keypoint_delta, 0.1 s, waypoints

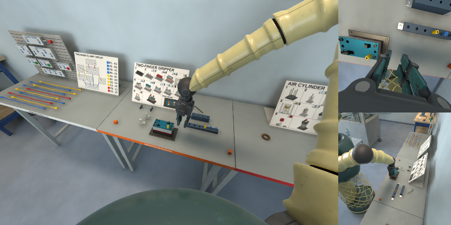R 77 560 484, -1 100 1, 92 1 -40, 26. Base. Head -6 45. Camera 705, 0 71 70, 100 0 0

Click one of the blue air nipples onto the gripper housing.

R554507508502501498503500501 B500500500 E502500
